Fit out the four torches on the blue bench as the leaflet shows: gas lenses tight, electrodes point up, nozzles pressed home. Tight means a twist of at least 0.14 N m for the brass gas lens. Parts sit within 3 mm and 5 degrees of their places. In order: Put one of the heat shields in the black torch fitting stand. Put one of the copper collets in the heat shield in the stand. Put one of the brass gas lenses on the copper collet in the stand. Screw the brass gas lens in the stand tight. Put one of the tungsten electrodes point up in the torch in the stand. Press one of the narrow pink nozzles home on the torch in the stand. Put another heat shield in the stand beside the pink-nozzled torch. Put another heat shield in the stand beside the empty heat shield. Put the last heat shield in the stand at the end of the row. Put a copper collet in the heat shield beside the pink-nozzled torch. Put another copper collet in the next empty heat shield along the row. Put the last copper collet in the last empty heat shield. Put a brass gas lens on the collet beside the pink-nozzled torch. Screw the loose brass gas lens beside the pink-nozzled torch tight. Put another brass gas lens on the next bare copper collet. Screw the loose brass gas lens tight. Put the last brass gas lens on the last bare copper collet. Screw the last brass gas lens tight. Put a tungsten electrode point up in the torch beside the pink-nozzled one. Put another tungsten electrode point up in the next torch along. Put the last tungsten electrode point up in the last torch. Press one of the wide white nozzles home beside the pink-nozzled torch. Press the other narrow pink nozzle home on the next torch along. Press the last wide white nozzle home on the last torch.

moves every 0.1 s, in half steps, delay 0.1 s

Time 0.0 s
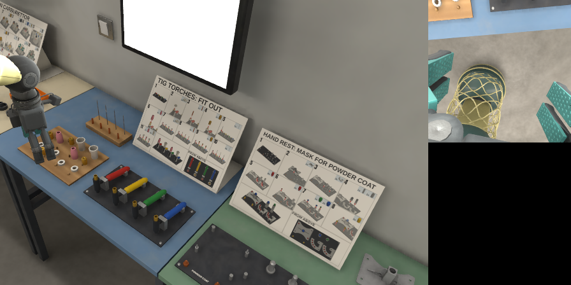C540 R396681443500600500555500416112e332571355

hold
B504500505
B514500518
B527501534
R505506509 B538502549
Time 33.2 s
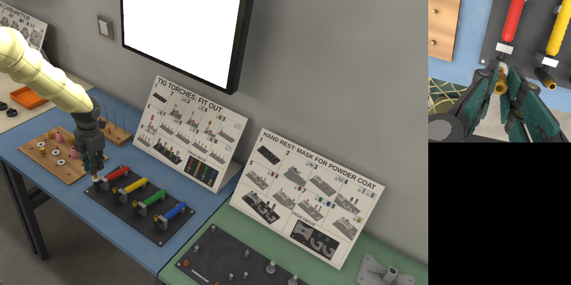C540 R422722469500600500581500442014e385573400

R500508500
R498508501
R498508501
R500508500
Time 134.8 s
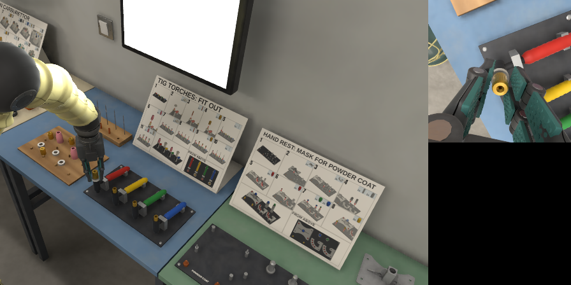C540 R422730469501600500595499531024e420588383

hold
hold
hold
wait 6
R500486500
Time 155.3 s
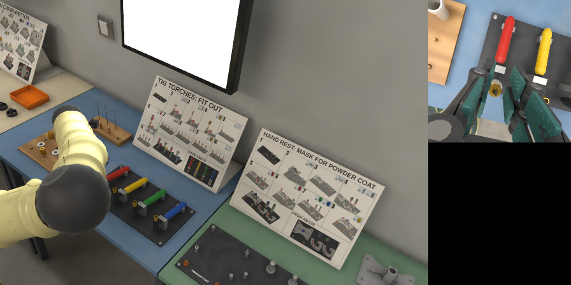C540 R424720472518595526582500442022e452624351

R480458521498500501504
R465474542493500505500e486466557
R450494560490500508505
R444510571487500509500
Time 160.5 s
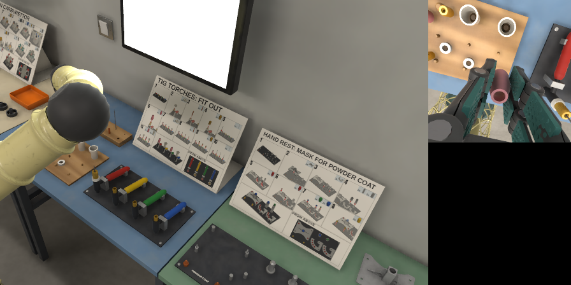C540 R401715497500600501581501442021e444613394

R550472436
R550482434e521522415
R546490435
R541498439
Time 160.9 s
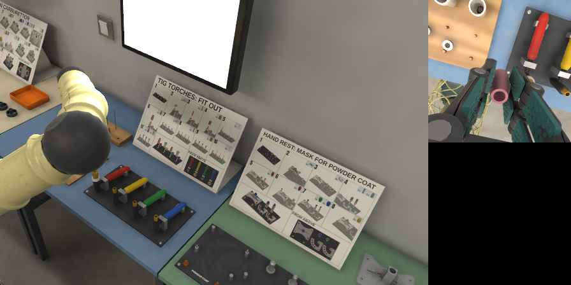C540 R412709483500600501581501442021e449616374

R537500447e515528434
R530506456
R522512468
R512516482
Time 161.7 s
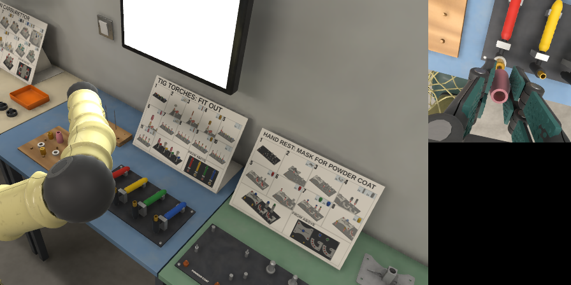C540 R422712469500600500581500442021e454624357

hold
R498508501
R498518501
R499526503500498500500e507512508
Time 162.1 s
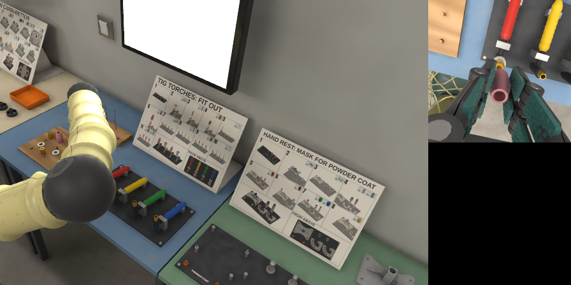C540 R422713469500600500581500442021e454624357

R499528503
R498526501
R498518501
R498508501
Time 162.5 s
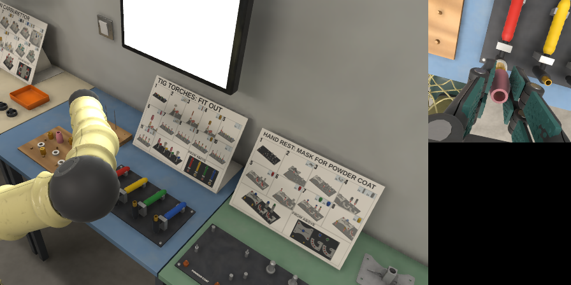C540 R422719469500600500582500442021e455626359

R500502500
hold
hold
hold
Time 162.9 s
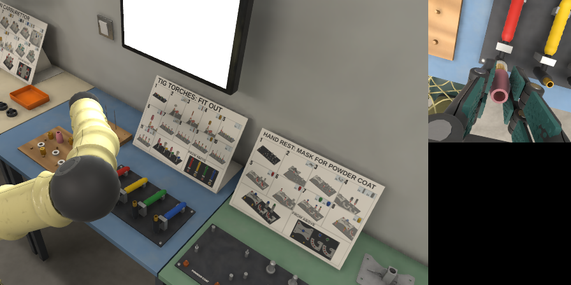C540 R422720469500600500582500442021e455626359

hold
R498498501
hold
hold
R498500501
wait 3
R498502501
R498504501
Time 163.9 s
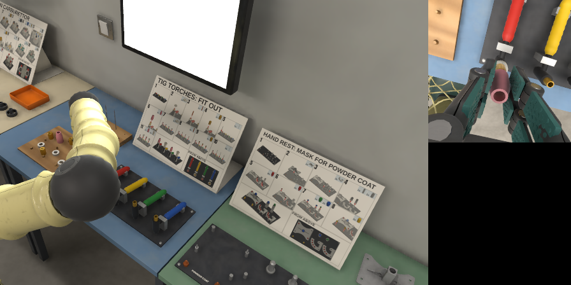C540 R422720469500600500582500442021e455626359

R498504501
R498504501
hold
R500502500
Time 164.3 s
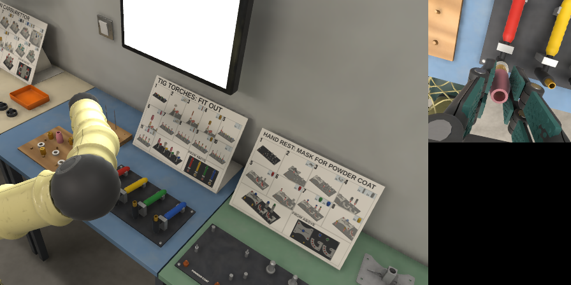C540 R422721469500600500582500442021e455626360

R500504500
R498504501
R498504501
R498504501
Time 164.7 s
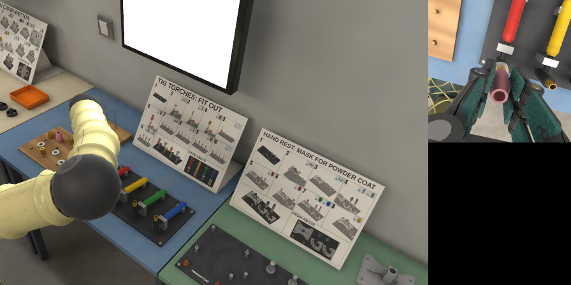C540 R422722469500600500582500442021e455626360

R500504500
R500506500
R498506501
R498504501
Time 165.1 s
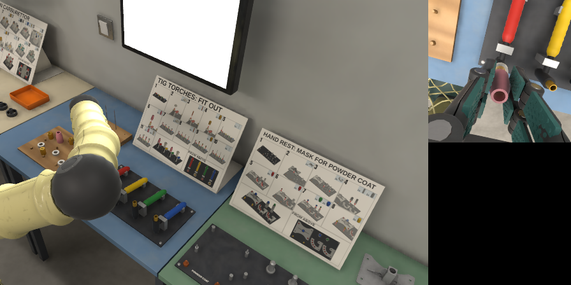C540 R422723469500600500582500442021e455626361

R498504501
R497506499
hold
R498504501
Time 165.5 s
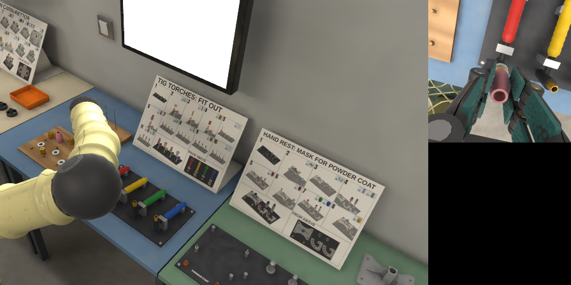C540 R422724469500600500582500442021e456626361

R498504501
R498504501
R498504501
R498504501e507508502
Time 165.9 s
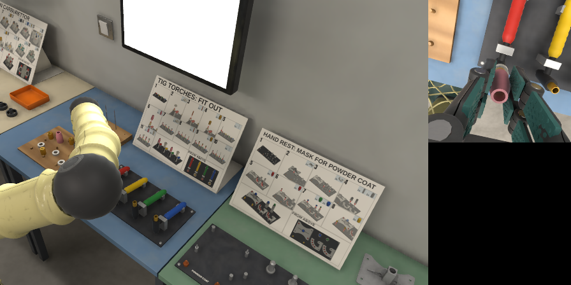C540 R422725469500600500582500442021e456627361

R498504501
R498504501
R498504501
R498504501
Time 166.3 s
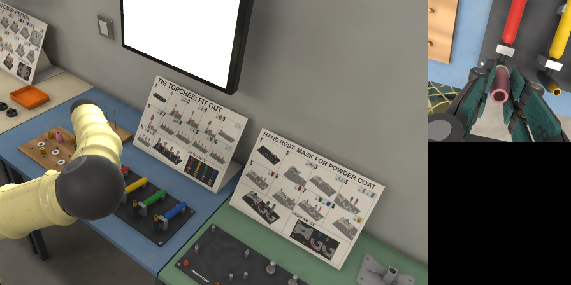C540 R422726469500600500582500442021e457628362

R498504501
R498504501
R498504501
R498498501
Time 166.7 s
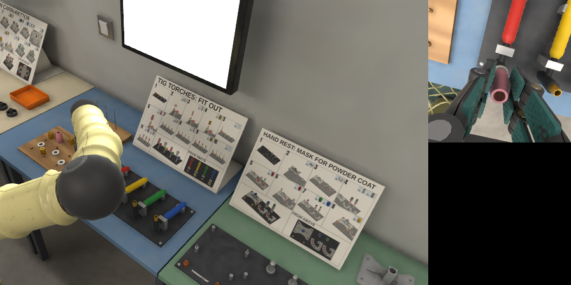C540 R422727469500600500582500442021e457628362

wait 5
R498500501
R498502501
hold
R498504501
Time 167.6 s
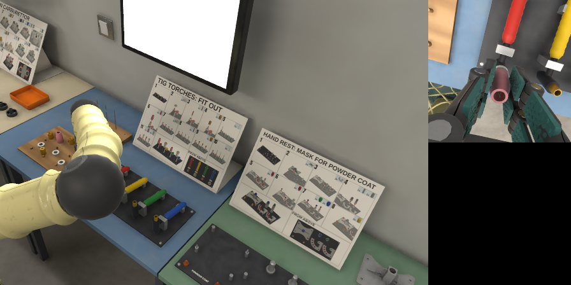C540 R422727469500600500582500442021e457628362

hold
R498504501
R498504501
R498506501
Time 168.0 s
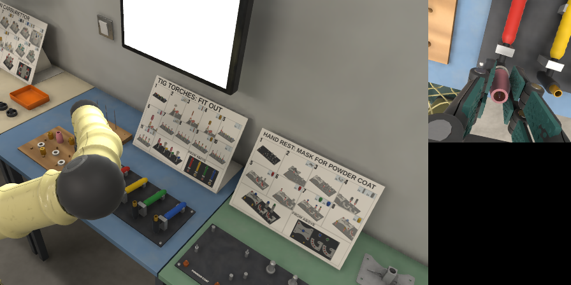C540 R422727469500600500582500442021e457628362

hold
R498506501
R498508501
R498508501
R498508501
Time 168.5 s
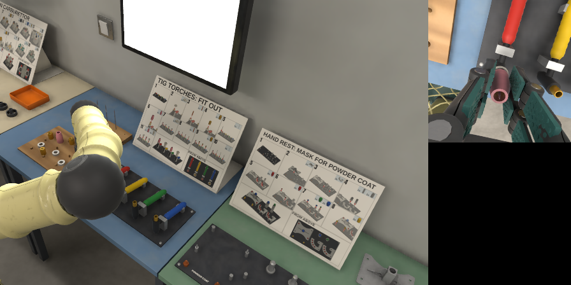C540 R422728469500600500582500442021e457628362

R498510501
hold
R498510501
R498510501
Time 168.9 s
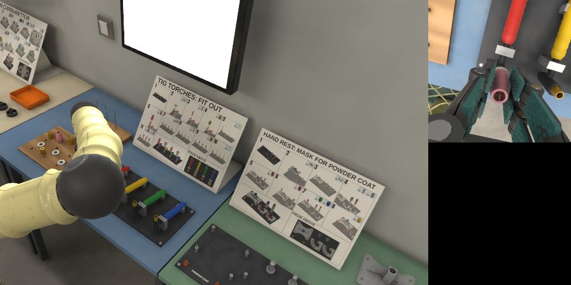C540 R422728469500600500582500442021e457628362

hold
R498510501
hold
R498512501
hold
R498514501
R498516501
R498518501
hold
R498520501
R498522501
R501500502
R498500501
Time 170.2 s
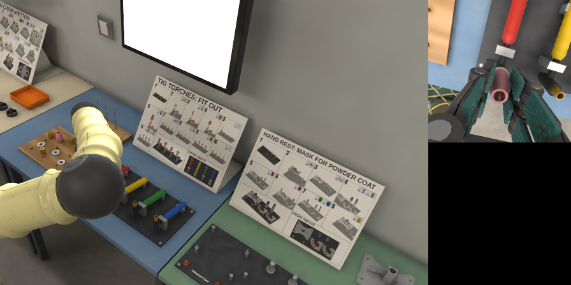C540 R422729469500600500582500442021e457628363

hold
hold
hold
hold
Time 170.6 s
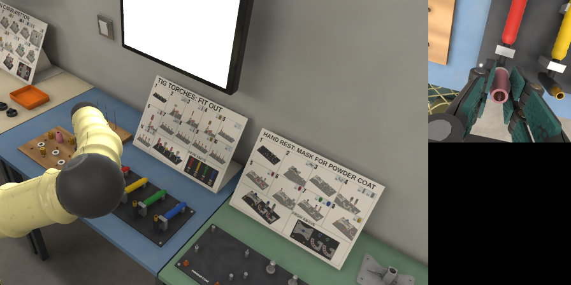C540 R422729469500600500582500442021e457627363

hold
R498498501
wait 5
R498498501500500500515
hold
hold
hold
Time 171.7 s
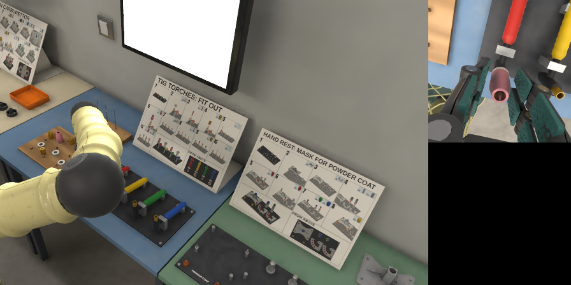C540 R422728469500600500582500442036e457627363

hold
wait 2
R498486501
R498472501
R498456501e494492483
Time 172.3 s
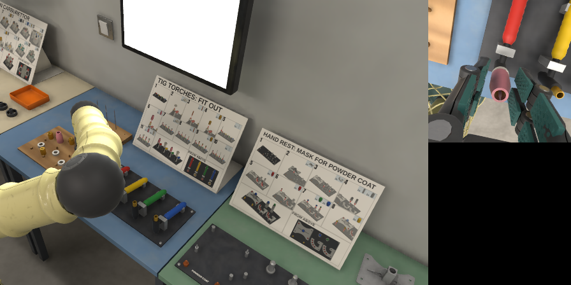C540 R422727469500600500582500442036e456627362

R496446501500500500503
R485442512500500500503
R469446525500502500503
R449476541500508500496e482464554
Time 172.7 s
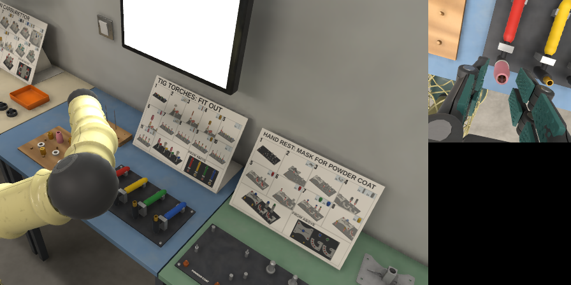C540 R421716470500600501582500442039e454623360

R438506550500516500495
R433522554498520501500e475464591
R429522555501520502500
R429520555501520502500e468470589
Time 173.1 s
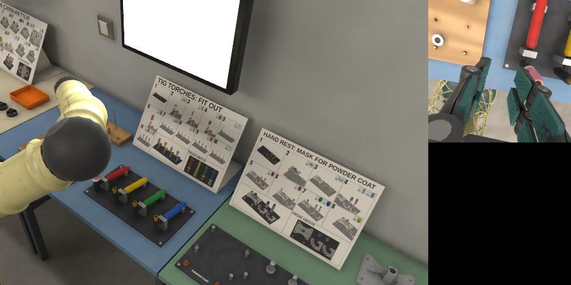C540 R408715480500600500575500434034e449615375

R431518554500522500500
R432520556500522500500e462476590
R434524556503520501503
R443538546503520501500
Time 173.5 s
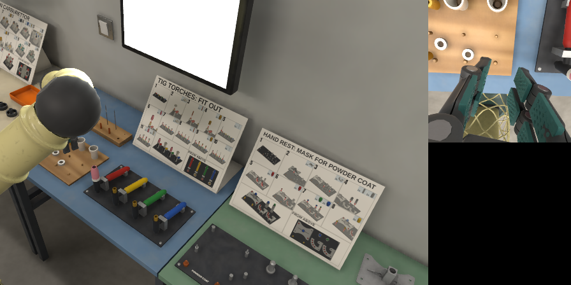C540 R393719492501600499564499423034e440608396

R455552534503520501497e473498575
R470560522501516502500
R483560513501512502500
R490552508e493512537
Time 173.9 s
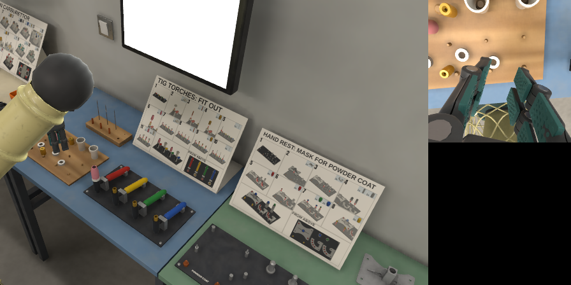C540 R383730500500600500553500415032e433607413

R491542505
R493532505502502499500
R495522504
R496510501e505508509
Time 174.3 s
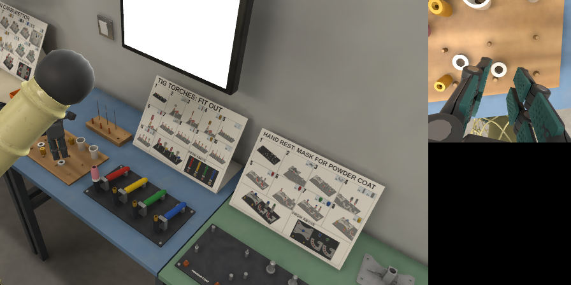C540 R381739502500600500550500413032e431609420

hold
R502500499
hold
R498500501
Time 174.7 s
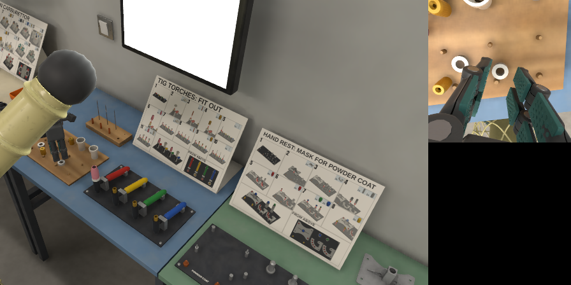C540 R381741502500600501550500413032e432610422

R500508500
R502516499
R500524500
R500530500
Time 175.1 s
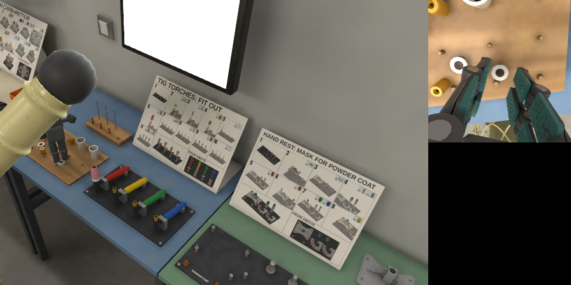C540 R381743502500600501550500413032e432610423

R500530500
R500526500
R500518500
R500512500e507510506
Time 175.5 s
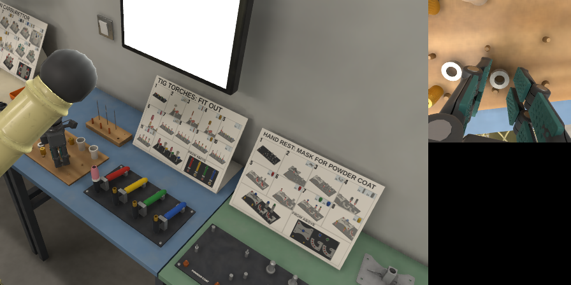C540 R381749502500600500550500413032e431612427

R498506501500498500500
hold
hold
R499500498500500500486
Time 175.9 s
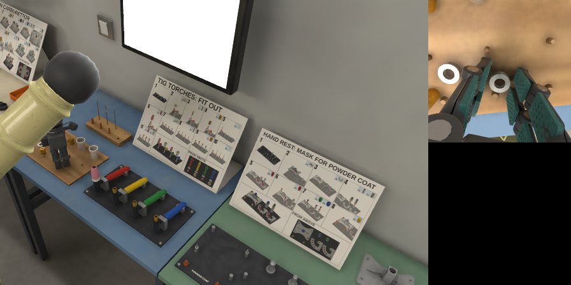C540 R381751502500600500550500414032e432613428

hold
hold
hold
hold
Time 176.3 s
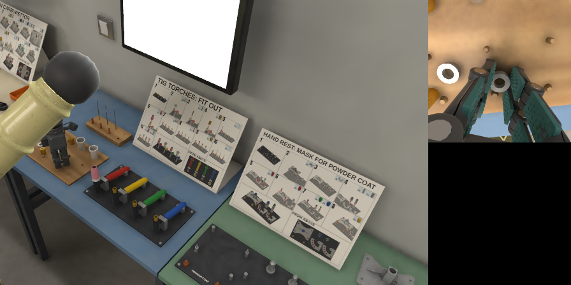C540 R381751502500600500550500414021e432613427

R500500500500500500496
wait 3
R498486501
R500472500
R500456500
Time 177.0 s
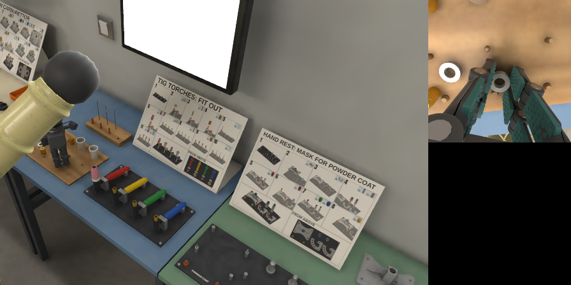C540 R381749502500600500550500414021e432613427

R502444499e503482463
R506432493500496500500
R514424486500492500500e517484438
R533432474498486501500
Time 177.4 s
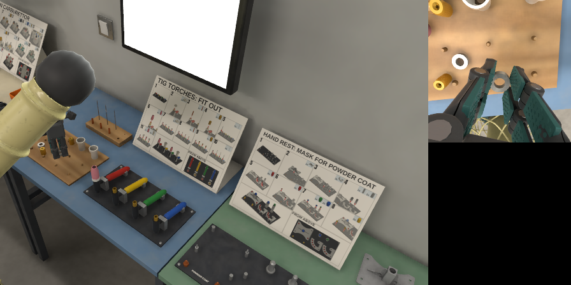C540 R382736501500600501552501415021e432608418

R550446462498484501500
R560456455500484500500e538508410
R561454453499484498500
R559456454497482499500e532516411
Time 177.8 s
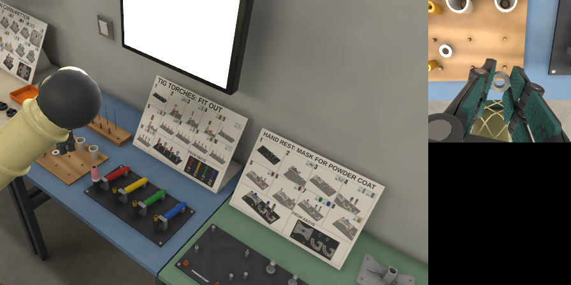C540 R393724493499600501562501421021e440608400

R559458454497482499500
R563462452497484499500e528524412
R564466450499484498500
R566476449499484498500
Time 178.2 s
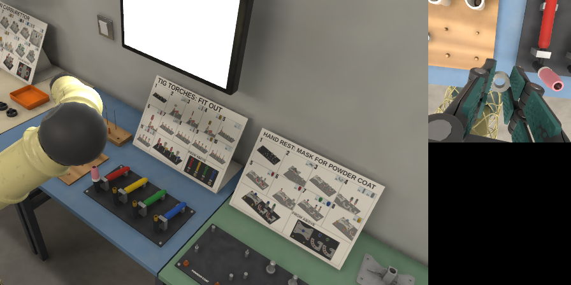C540 R407714482499600501571501430021e446613379

R568486448497482499500e529540418
R568494448497484499500
R572500447500486500500
R572500447499490498500e519548422
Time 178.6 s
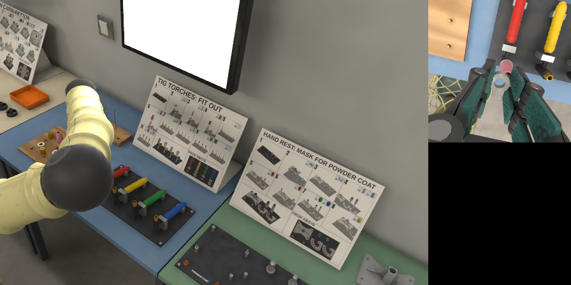C540 R422712471499600501580501439021e452621361

R569502446
R565510451
R558522456e513548446
R540538470
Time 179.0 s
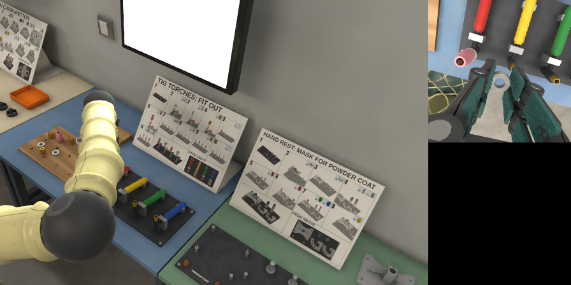C540 R436713459499600501581501442021e456632344

R518552486
R505552496
R498542501
R497532499e508514505
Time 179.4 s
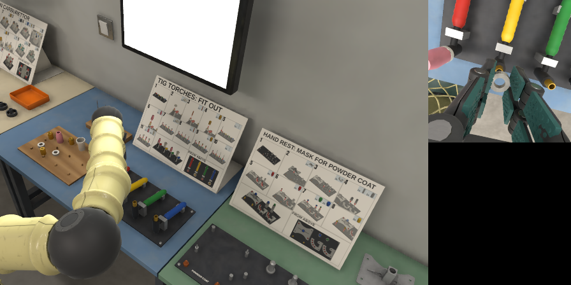C540 R440723456500600500581500442021e458638340

R500524500
R500512500
hold
hold
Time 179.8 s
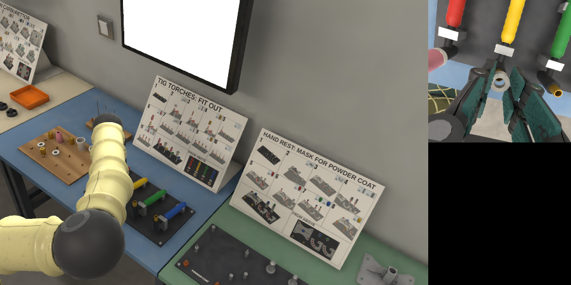C540 R441728456500600500581500442021e459640341

R498500501
hold
hold
hold
R499502503
